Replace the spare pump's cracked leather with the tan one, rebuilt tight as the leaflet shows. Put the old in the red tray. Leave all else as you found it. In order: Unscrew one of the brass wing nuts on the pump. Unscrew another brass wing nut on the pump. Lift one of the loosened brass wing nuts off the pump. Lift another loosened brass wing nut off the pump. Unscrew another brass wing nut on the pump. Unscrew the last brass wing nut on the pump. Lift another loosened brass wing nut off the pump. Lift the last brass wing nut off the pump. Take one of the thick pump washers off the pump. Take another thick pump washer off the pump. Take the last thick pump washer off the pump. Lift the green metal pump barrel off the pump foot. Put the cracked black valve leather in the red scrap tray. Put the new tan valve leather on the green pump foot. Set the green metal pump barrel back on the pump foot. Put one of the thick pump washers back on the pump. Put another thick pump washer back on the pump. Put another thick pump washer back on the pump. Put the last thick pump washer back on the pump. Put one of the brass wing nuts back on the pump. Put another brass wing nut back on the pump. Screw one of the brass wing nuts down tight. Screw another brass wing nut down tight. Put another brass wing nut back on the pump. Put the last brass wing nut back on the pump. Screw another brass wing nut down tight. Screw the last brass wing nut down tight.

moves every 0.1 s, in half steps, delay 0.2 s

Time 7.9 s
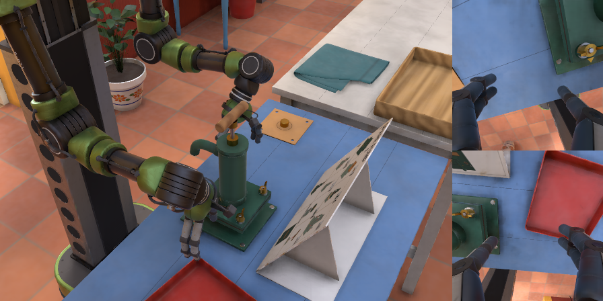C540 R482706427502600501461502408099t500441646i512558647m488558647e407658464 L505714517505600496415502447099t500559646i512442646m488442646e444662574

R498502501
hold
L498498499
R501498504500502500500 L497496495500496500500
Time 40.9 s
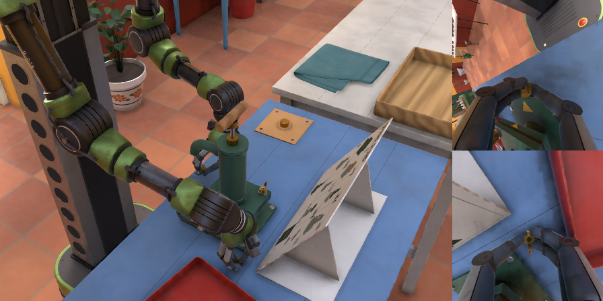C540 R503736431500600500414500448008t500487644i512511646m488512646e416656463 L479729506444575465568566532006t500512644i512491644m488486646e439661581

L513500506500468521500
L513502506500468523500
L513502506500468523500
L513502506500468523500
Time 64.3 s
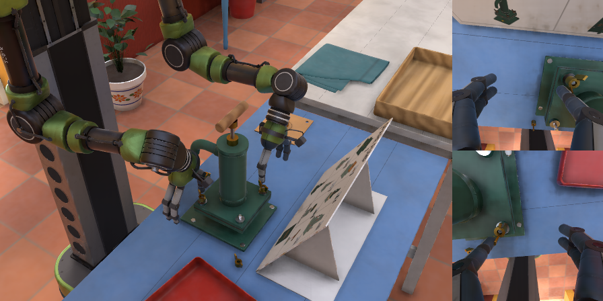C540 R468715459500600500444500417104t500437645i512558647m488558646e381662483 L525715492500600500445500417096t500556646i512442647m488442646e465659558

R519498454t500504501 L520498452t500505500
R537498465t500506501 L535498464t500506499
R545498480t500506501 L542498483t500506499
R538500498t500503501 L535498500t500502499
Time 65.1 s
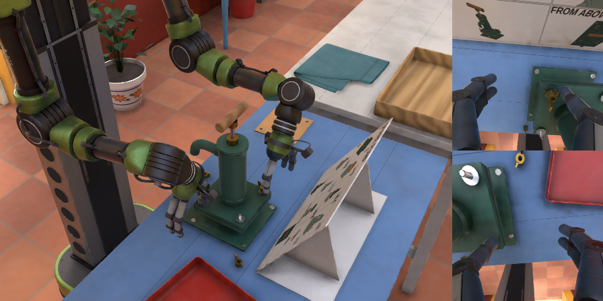C540 R474714450499600500444500417099t500441646i512558647m488558646e389662479 L530714482500600500444500417101t500560645i512442647m488442646e473656552

R515474550503500497500 L467474476
R524484569505500497500 L459486470
R522494560 L465494476
L480496488
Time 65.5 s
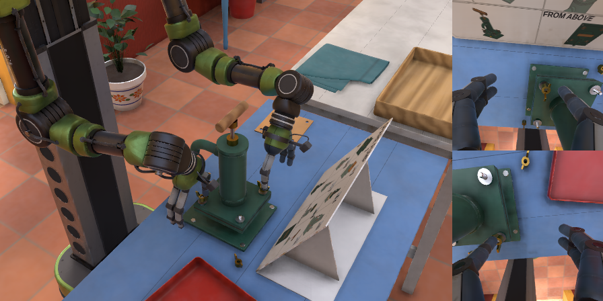C540 R475709455501600501444501417100t500441646i512558647m488558646e388662479 L527709480500600500444500417100t500559645i512442647m488442646e471657551

hold
hold
hold
R504498516502498499500t500504500i500496500m500495500 L489498495500506500500t500495500i500503500m500505500
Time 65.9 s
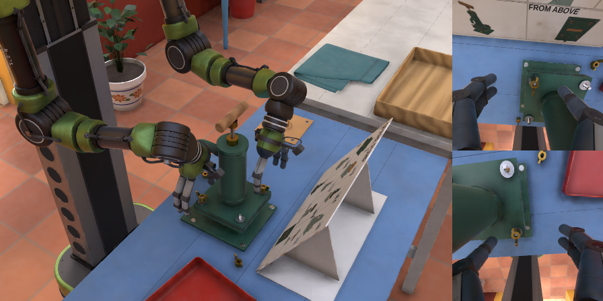C540 R478708461501600502444503417100t500441646i512558647m488558646e388662479 L523708477500600500444500417100t500559645i512442647m488442646e470657551

R510496532503496497500t500512500i500488500m500488500 L480498488500512500500t500487500i500511500m500512500
R514498539503494497500t500512500i500488500m500488500 L475500485500516500500m500513500
R511502534t500512500i500488500m500488500 L479504486500514500500t500487500i500511500m500512500
R506510523502496499500t500512500i500488500m500488500 L486510492t500488500i500511500m500512500
R503516511t500512500i500488500m500488500 L493516496500504500500t500488500i500511500m500512500
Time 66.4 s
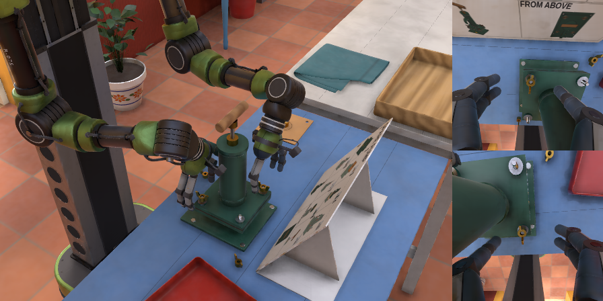C540 R479708465503600504446505416079t500451646i512548647m488548646e388662480 L520708475500600500439500421079t500548645i512451647m488453646e470657550

R501522504t500512500i500488500m500488500 L498522501t500488500i500512500m500512500
R499524502t500512500i500488500m500488500 L499524502t500488500i500512500m500512500
R498524501t500512500i500488500m500488500 L499524502t500489500i500512500m500512500
R498520501t500504500i500497500m500497500 L498520501t500495500i500511500m500505500
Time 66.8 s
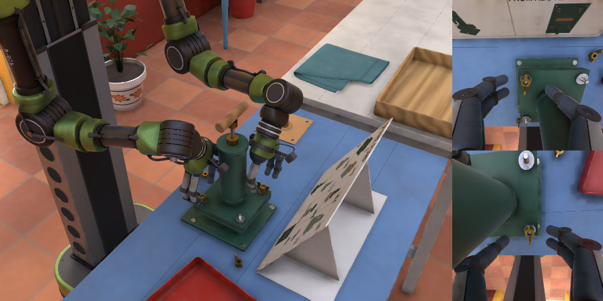C540 R480711467503600505448506415053t500465646i512535647m488534647e388662480 L519711474500600500437500422052t500534645i512464647m488466646e470656550

R498516499t500503500i500497500m500498500 L498516501t500496500i500506500m500505500
R500512500t500503500i500498500m500498500 L498510499i500502500m500501500
Rt500508498i500493499m500494499 Lt500493498i500503498m500505499
Rt500502500i500499500m500499500 Lt500498500i500503500m500501500
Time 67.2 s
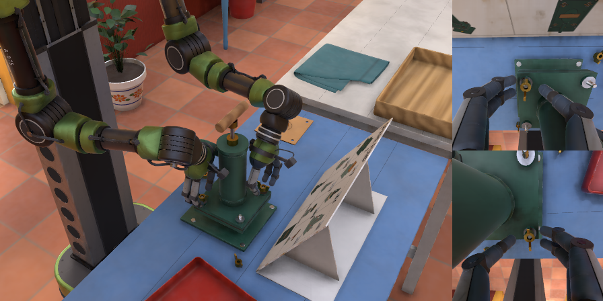C540 R480715467503600505448506415038t500472646i512528647m488528647e388662480 L519715474500600500437500422035t500527645i512475647m488474646e470656550

Rt500506498i500495499m500495499 Lt500500501i500501500m500501500
R498498501t500498501i500500501m500500501 Lt500502501
hold
Rt500502501i500497500m500497500 Lt500495500i500504500m500504500
Rt500504500i500494500m500495500 Li500505500
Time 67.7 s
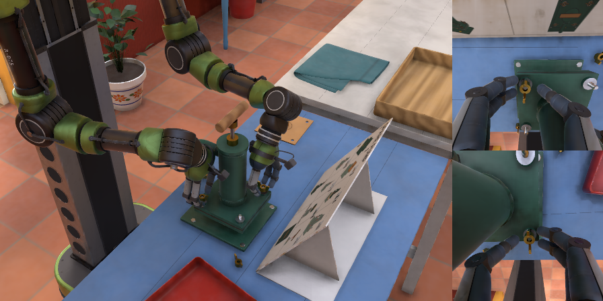C540 R480715467503600505448506415030t500477645i512523647m488524647e388662480 L519716474500600500437500422031t500524646i512477647m488476646e470656550

R498500501500502500500t500505500m500494500 L499500502500502500500t500495500i500505500m500504500
Rt500505500i500495500m500495500 Lt500495500i500505500m500504500
R499500502498500499500t500505500i500495500m500495500 L499498502500500500500t500495500i500505500m500504500
R499498502t500505500i500494500m500495500 Lt500495500i500505500m500504500
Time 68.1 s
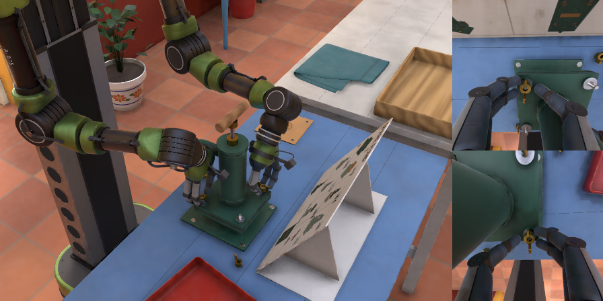C540 R480715467503600505447506415020t500481645i512518647m488519647e388662480 L519716474500600500436500423021t500519646i512482647m488480646e470656549

Rt500505500i500495500m500495500 Lt500495500i500505500m500504500
Rt500505500i500494500m500495500 Lt500495500i500505500m500504500
Rt500501500i500494500m500499500 Lt500495500i500505500m500504500
Rt500503499i500497499m500497499 Lt500500499i500500499m500502500
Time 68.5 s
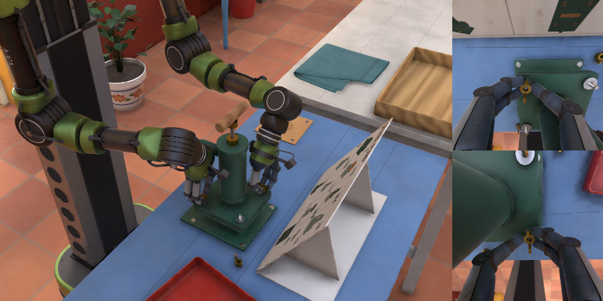C540 R480715467503600504447505415011t500486646i512513647m488514647e388662480 L519716474500600500437500423011t500514646i512486647m488485646e470656549

Rt500508496i500494497m500493497 Lt500495497i500504498m500503499
Rt500512495i500492496m500490496 Lt500490495i500508496m500507497
Rt500509496i500494497m500492497 Lt500486494i500511496m500509496
Ri500494497m500491497 Lt500491497i500507498m500506498
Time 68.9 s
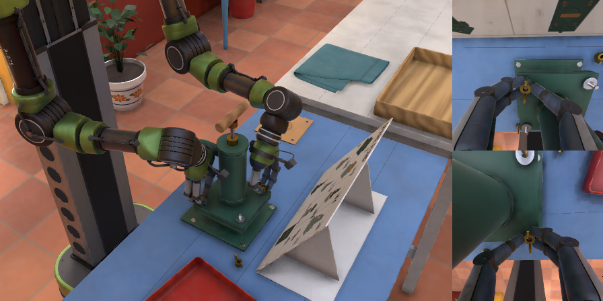C540 R480715467503600504447505415008t500487645i512511647m488514647e388662480 L519716474500600500437500423009t500513645i512488646m488486646e470656549

L498498501m500506498
R499490502 L498490501i500505498
R499480502 L498480501
R497472497 L499470502500496500500
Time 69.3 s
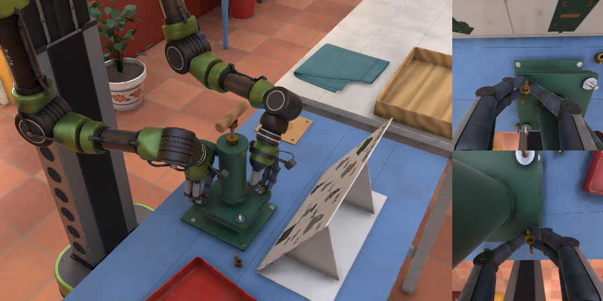C540 R480715467503600504447505415007t500488645i512511646m488514647e388662480 L519715474500600500437500423007t500512645i512489646m488486646e470656549

R490470491 L505466504500492500500i500506498m500508497
R476482475 L519476507500484500500t500491497
R462496458502502501500 L536492512500476500500
R446520449500502500500 L546516519500468500500
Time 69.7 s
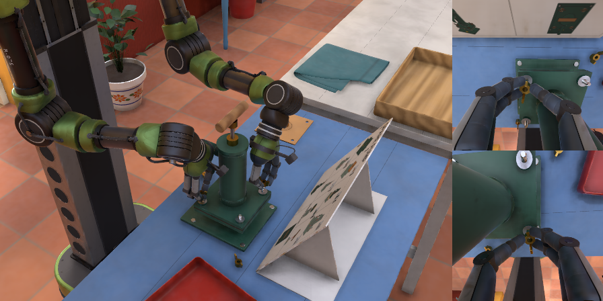C540 R479711466503600504447505415007t500488645i512511646m488514647e387662480 L520710475500600500440500420007t500511645i512489646m488486646e470656550

R436542449498504501500 L551536527500462500500
R435566459495502503500 L551554533501460498500
R437580466495502505500i500494498 L550568535501458498500t500491496i500507497m500509497
R442580469495502505500t500508497m500490496 L547576532499460498500t500490495i500508497m500510496
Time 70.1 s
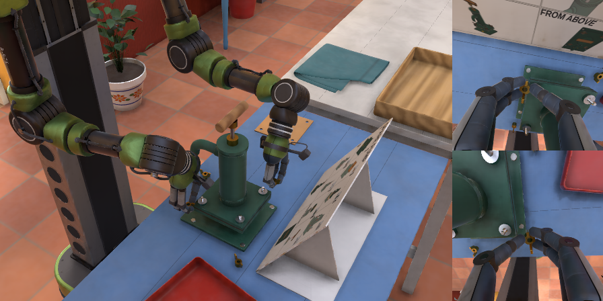C540 R469717457503600504446505416007t500488645i512511646m488514647e382662483 L529716478499600500458500409007t500511645i512489646m488485646e472656551

R444570470495504505500t500510497i500493498m500489496 L542578527499462498500t500489495
R461558476t500511495i500492497m500488495 L530572519499470498500i500509497m500511496
R476550489496502501500 L517562513501478498500
R490542497t500511495i500492497 L507548506
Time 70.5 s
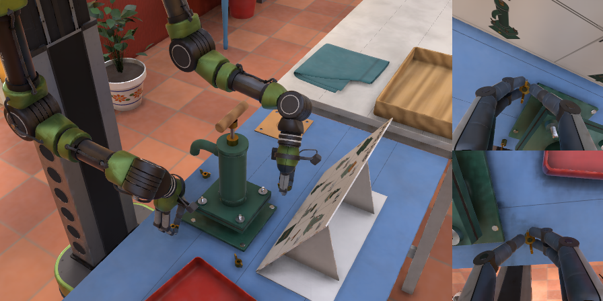C540 R460730452500600501444501417007t500488645i512510646m488513647e379661485 L537729483500600500480500402006t500510645i512489646m488486646e473656552

R496532501 L499536502
R499518502 L498520501
R499508502
hold
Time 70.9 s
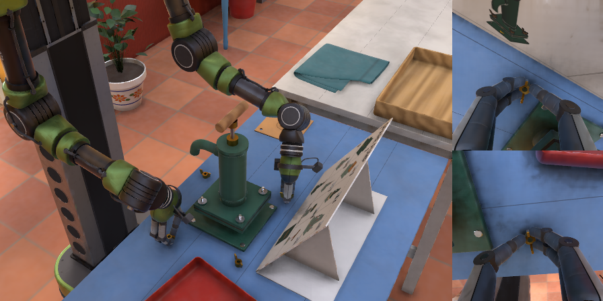C540 R459736451500600500444500417006t500489644i512510646m488514647e380662485 L538737484500600500485500401006t500511645i512489646m488486646e475656552

hold
hold
Rt500508497i500494497m500490496 Lt500492497i500507498m500509497
R500496500t500503499i500498499m500497499 Lt500497499i500502499m500503499
Rt500499500i500501500m500501500 L498496499t500501500i500499500m500499500
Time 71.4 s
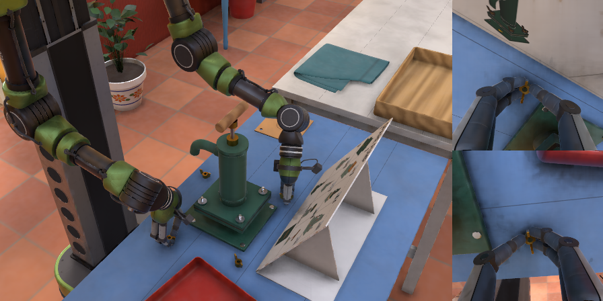C540 R459737451500600500444500417006t500489644i512510646m488514647e380662485 L538737484500600500485500401006t500511645i512489647m488486646e474656552

R500492500t500498500i500502500m500502500 L498492499t500502500i500498500m500498500
R498480501t500497500i500503500m500503500 L500478500t500503500i500497500m500497500
R495464503t500496500i500504500m500504500 L499462502t500504500i500496500m500496500
R499444502t500486500i500515500m500512499 L499442502498502499500t500514500i500486500m500487500
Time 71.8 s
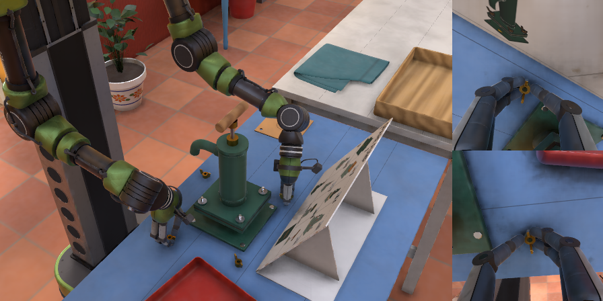C540 R459735451500600500444500417011t500486645i512513646m488516647e379662485 L538736484500600500485500401011t500513645i512487647m488483647e474656552

R509430498t500481500i500520500m500517499 L492426506498506501500t500520500i500481500m500482500
R543428489499500502500i500517500m500514499 L472414517496516499500t500517500m500487500
R576436480t500491500m500508500 L448412531494524498500
R605446474501500504500 L414438546492532498500
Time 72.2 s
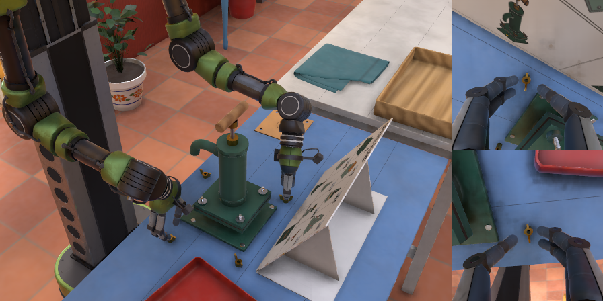C540 R461725451500600500444500417043t500469645i512529647m488530646e380662485 L537724485500600499481499402044t500531645i512471647m488468647e471657554

R616456471i500501500 L392466557492536498500
R621458470501502502500 L379484561494538500500
R618460473 L378484557493536502500
R610456487 L383476533495532505500
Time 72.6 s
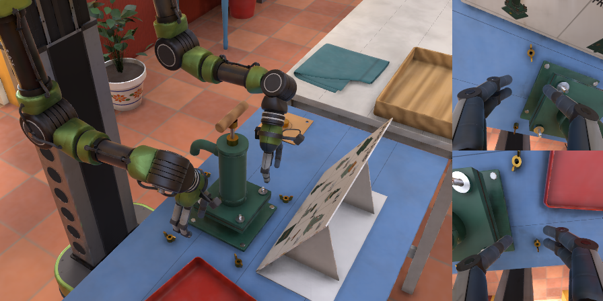C540 R480717445498600500444499417049t500466645i512533646m488533646e396661474 L520716493502600494462495408050t500534645i512467647m488467647e457661565

R598458505500498500500 L392472507496526505500
R578466518 L412482488499518504500
R559478519 L433494481501510502500
R534490514 L460502487
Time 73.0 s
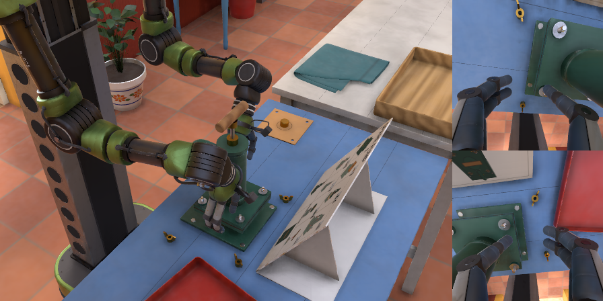C540 R498710445497600500444499417049t500466645i512533646m488533646e412657468 L502711496499600492447492415050t500534645i512467647m488467647e447662573

hold
hold
hold
hold
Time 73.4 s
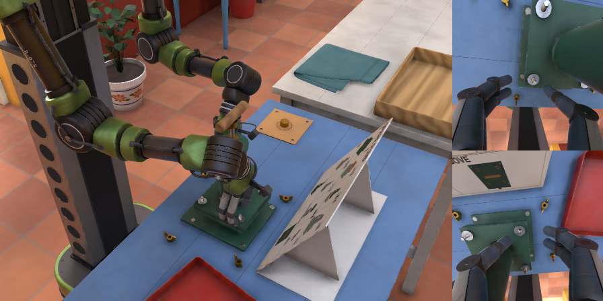C540 R502708447497600500444499417049t500466645i512533646m488533646e415656467 L497712495498600492446493416050t500534645i512467647m488467647e446662574

Lt500502501i500498500m500498500
L498500499500502500500t500512503i500488502m500488502
Lt500523504i500476503m500477503
Lt500535500i500465500m500465500
L498498501t500528498m500473498
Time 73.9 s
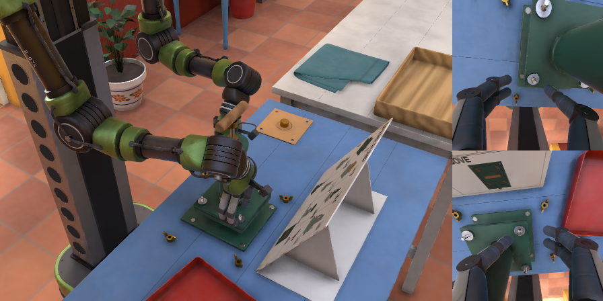C540 R502708446497600500444499417049t500466645i512533646m488533646e415656467 L497712495498600492446492416062t500540647i512461648m488461648e446662574

Lt500520496i500480497m500480497
Li500491498
hold
hold
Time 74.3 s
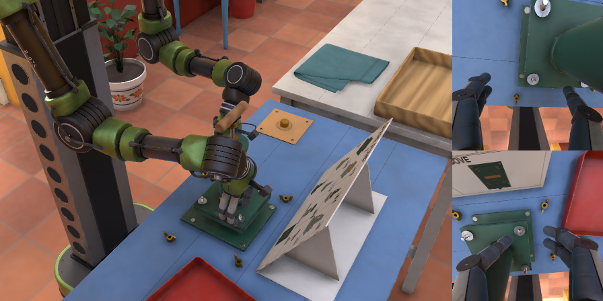C540 R502708446497600500444499417049t500466645i512533646m488533646e415656467 L497712495498600492445492417126t500572646i512428647m488429647e446662574

Rt500497501i500502501m500502501
Rt500487503i500512503m500512503
Rt500473504i500522503m500527503
Rt500465500i500534500m500531500
Ri500531497m500530497
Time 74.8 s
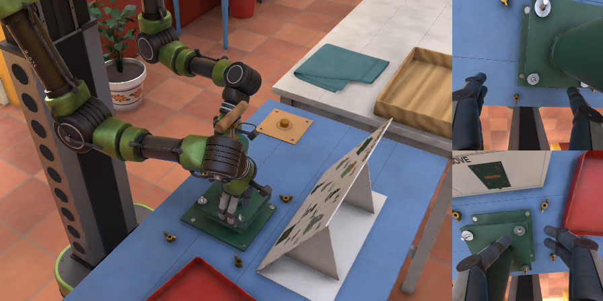C540 R502709446497600500444499417062t500460647i512539649m488539649e415656467 L497712495498600492445492417126t500575645i512426647m488426647e446662574

Rt500482497
Rt500492498
Rm500504499
hold
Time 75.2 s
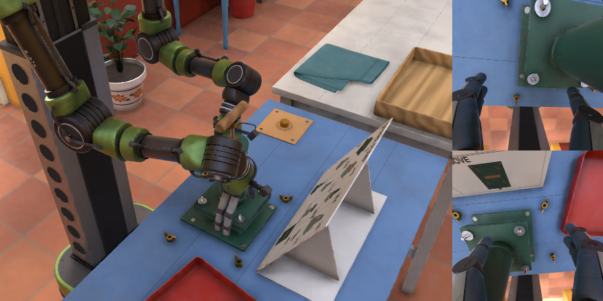C540 R502709446497600500444499417126t500427646i512572647m488572647e415656467 L497712495498600492445492417126t500575645i512426647m488426647e446662574

R499502504t500508500i500491500m500491500 L499500498t500491500i500508500m500509500
R500508508t500512500i500488500m500488500 L498502493502500501500t500488500i500512500m500512500
R503514513499500498500i500488500m500488500 L496504491t500488500
R502516515t500510499i500489499m500489499 L495506488504500501500t500489499i500510499m500510499
R504516516t500510500i500489500m500489500 L495508488504500499500t500489500i500510500m500510500
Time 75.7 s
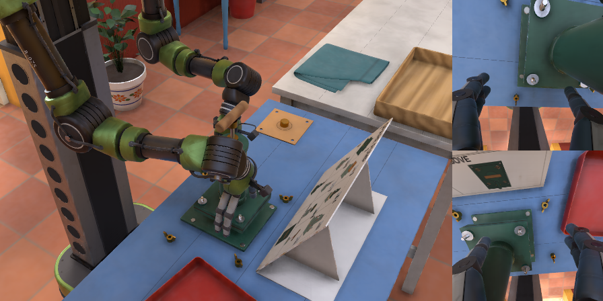C540 R503709447497600500444499417112t500434646i512564647m488564647e415657468 L497712494498600493445493417113t500566646i512436647m488436647e446662573

R503516518501500496500t500511500i500488500m500489500 L496508486504500499500t500488500i500511500m500511500
R502518515t500511500i500488500m500488500 L495508488t500488500i500511500m500511500
R501520511t500511499i500488496m500488496 L498512493502500501500t500488496i500511499m500511499
R498524506t500511495i500488491m500488492 L498518499t500488492i500511495m500511495
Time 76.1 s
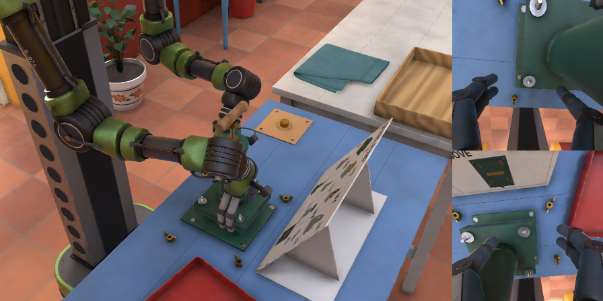C540 R504712450499600500444500417088t500446646i512551647m488552647e414657469 L496714492498600495445495417088t500552646i512447647m488447647e448662572

R499530504t500511490i500487485m500487486 L498526501t500487486i500512490m500512490
R498534501t500513484i500489487m500488487 L498532501t500488487i500513485m500513485
R498534501t500511488i500490492m500489491 L498534501t500489491i500511488m500511488
R498528499t500511492i500497497m500497496 L498528501t500496496i500509493m500510493
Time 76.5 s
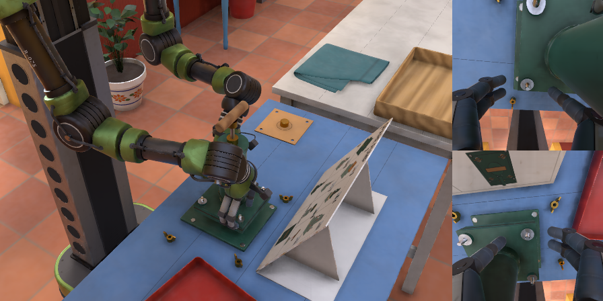C540 R504717451500600500444500417057t500460640i512534636m488535637e414657469 L496717491497600496445495416057t500537636i512462640m488462640e448662571

Rt500504497i500496499m500496499 Lt500498499i500503498m500503498
Rt500504499 Lm500501499
Rt500502499 Lt500496499i500502499m500501499
Rt500502500 Lt500497500i500502500m500502500
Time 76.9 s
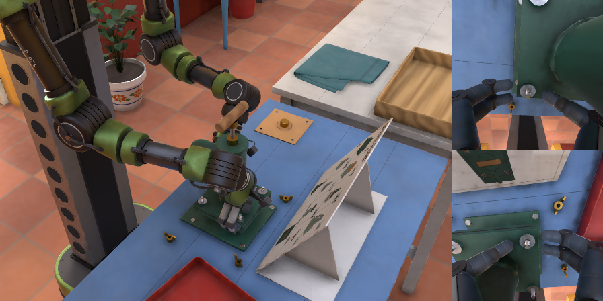C540 R504722451500600500444500417039t500471629i512527630m488527630e414657469 L496722491497600496445495416041t500530630i512472631m488472631e448662571

Rt500503499i500498499m500498499 Lt500497499i500503499m500503499
R498498501498500499500t500504500i500495500m500495500 Lt500495500i500505500m500505500
Rt500504500 L500500500500502500500i500505500m500505500
R499500502t500504501i500496501m500496501 Lt500496500i500505500
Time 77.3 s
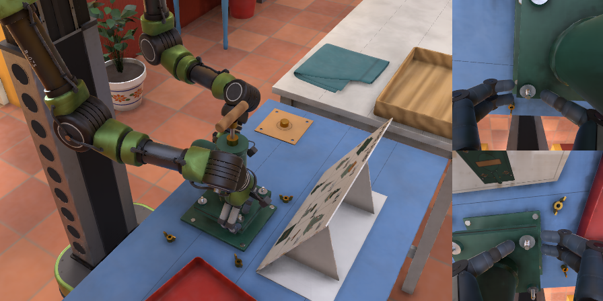C540 R504722451500600500444500417035t500474629i512526630m488525630e414657469 L496722491497600496445495416036t500527629i512474630m488474630e448662572

Rt500504501i500496501m500495501 L499500502500500500500t500496500i500505500m500505500
Rt500504500i500495500m500495500 L498498501t500495500i500505500m500505500
Rt500505500i500495500m500495500 Li500505500m500505500
Rt500505500i500495500m500495500 Lt500496500i500505500m500505500
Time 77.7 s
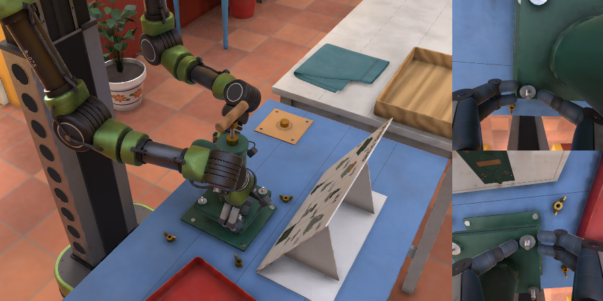C540 R504722451500600500444500417025t500479629i512521631m488520631e414657469 L496722491497600496445495417025t500521629i512480630m488479630e448662571

Rt500505500i500495500m500495500 Lt500496500i500505500m500505500
Rt500505500i500495500m500495500 Lt500496500i500505500m500505500
R498498499t500499500i500495500m500499500 Lt500496500i500505500m500505500
Rt500501499i500499499m500498499 Lt500496500i500499500m500500501
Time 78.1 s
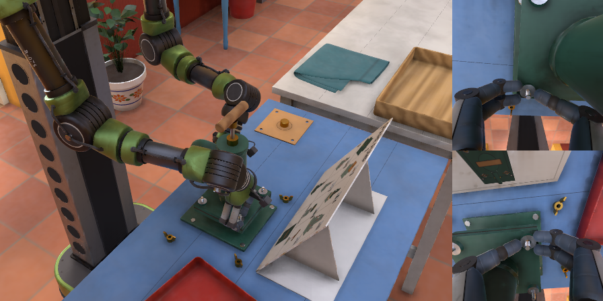C540 R504722451500600500444500417014t500484629i512515631m488515631e414657469 L496722491497600496445495417014t500516629i512485630m488485630e448662571

Rt500503498i500498498m500497498 Lt500496501i500499500m500499500
Lt500499499i500502498m500502498
L499502502t500498498i500505498m500505497
R498494501t500503499i500497499m500497498 L499498502t500497497i500507497m500507497
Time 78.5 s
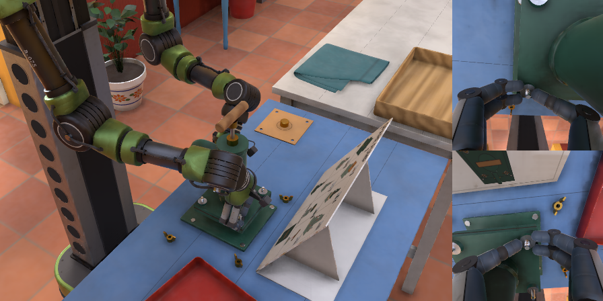C540 R504722451500600500444500417013t500484629i512514631m488514631e414657469 L496721491497600496445495417011t500513630i512485631m488485632e448662571

R498486501t500503499m500496498 L499488502
R499476502t500504498i500497498 L498478499t500495497i500505498m500505498
R499470502 L498472499
R498466499i500497498 L498470501
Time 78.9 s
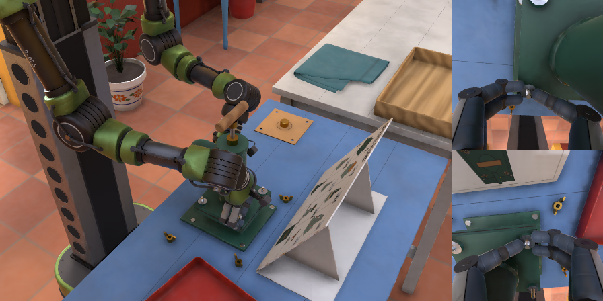C540 R504720451500600500444500417011t500485629i512514630m488514631e414657469 L496721491497600496445495417011t500515629i512487630m488487631e448662571

R498460493 L497468503500502500500
R486470477502500501500t500505498 L496470513501508498500
R466494459 L496480530502516499500
R436524455 L508500544502524499500
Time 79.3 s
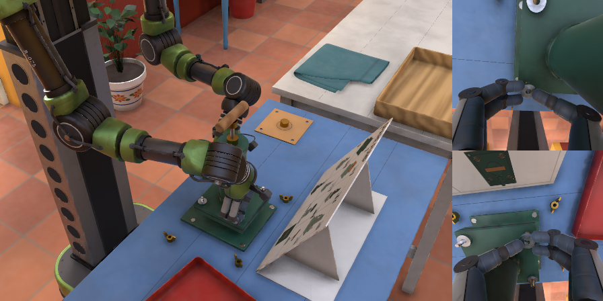C540 R504714450500600500444500417011t500485629i512514630m488514631e414657469 L496715491497600496444495417011t500515629i512487631m488487631e448662572

R410544466 L530524550502530499500
R393554482 L541546555503534497500
R388558493 L537564569503536497500
R389560496 L525578572501534496500
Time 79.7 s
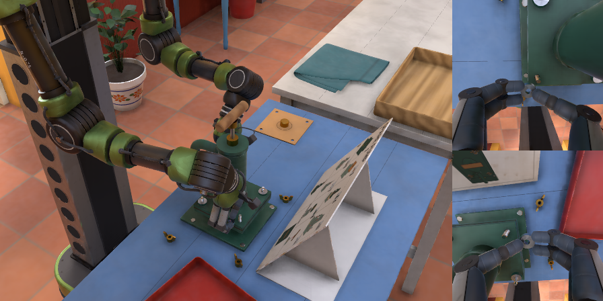C540 R492719443500600501444501417011t500485629i512514630m488514631e405660470 L498716498498600497433497426011t500515629i512487631m488487631e448662572

R394562493498498499500 L520584562501532496500
R413562490 L517578536503528497500
R440562491 L517566507504522499500
R469556493 L513550491504514499500
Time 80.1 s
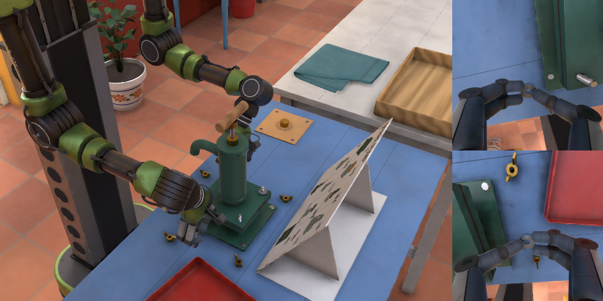C540 R474729442500600500445501417011t500485629i512514630m488514631e392662476 L503730510500600498419499441011t500515629i512487631m488487631e449662571

R488546497 L507540491
R498532499t500506496i500497499 L501526498
L497514503
hold
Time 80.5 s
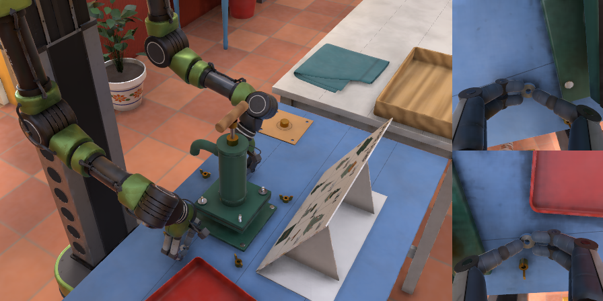C540 R468739440500600500445500416011t500485629i512514630m488514631e392662476 L506739509500600500415500448011t500515629i512487631m488487631e454662568

hold
hold
hold
hold
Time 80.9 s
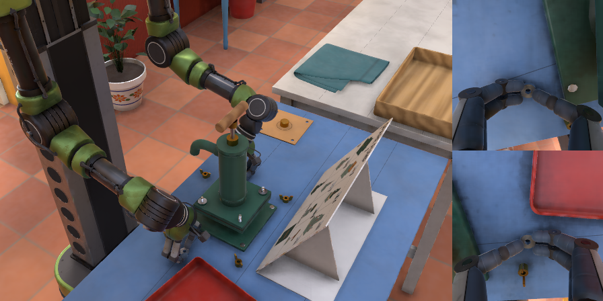C540 R468740441500600500445500417011t500486628i512514631m488514631e392662476 L506740509500600500415500448011t500515629i512487631m488486631e454662568

Rt500503498m500496498 Lt500496498i500503499m500504498
R499498502t500501500i500499500m500499500 L498500501t500499499i500501499m500501499
R499496502t500499500i500501500m500501500 L498498501t500501500i500499500m500499500
R499494502t500498500i500503500m500503500 L498494501t500502500i500498500m500498500
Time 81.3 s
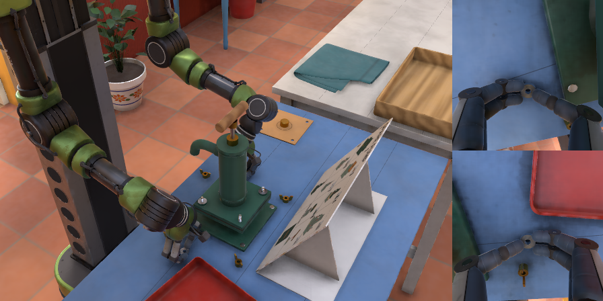C540 R468740441500600500445500417011t500486628i512515631m488514631e392662476 L506740509500600500415500448011t500515628i512487631m488486631e454662568

R498486499t500496500i500504500m500504500 L499484502t500504500i500496500m500496500
R496476499t500490501i500509500m500510500 L498468501498498499500t500509501i500490500m500491500
R499460504t500489501i500510500m500510500 L489442509498494499500t500510501i500489500m500489500
R505450512 L486424513496488501500
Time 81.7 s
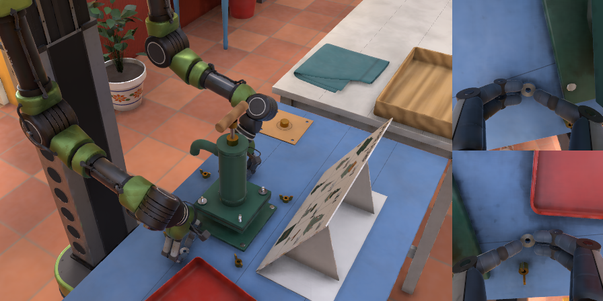C540 R468738441500600500445500416019t500482628i512518631m488518631e391662477 L506738509500600500415500448019t500519629i512483631m488483631e453662568

R515438529502500499500i500504500 L517422490498480501500
R523434544m500501499 L555436459497472503500t500502500
R530428556505500497500 L587454429499470504500
R531428561 L591468414501472504500
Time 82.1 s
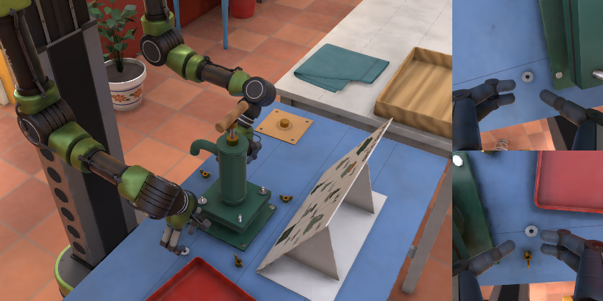C540 R470728445501600501445501417035t500473629i512526631m488526631e390662478 L508725508500600498421499439035t500526629i512474631m488474631e452662569

R525432572505498497500 L585468404501474504500
R519440580505498497500 L568462399501476502500
R520452583 L537448398502476501500
R525466574502502499500 L502442399503476497500
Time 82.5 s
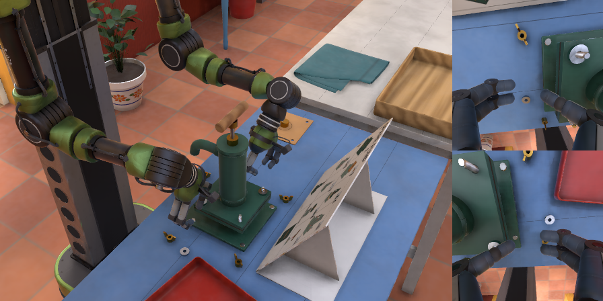C540 R475717456502600503446503416035t500473629i512526631m488526630e387662480 L523720492497600499432497427036t500527629i512474631m488474631e468659557

R523496552 L474464416502476494500
R517522530 L459496439500480494500
R507538510 L469526468499488496500
R501538502 L486540490
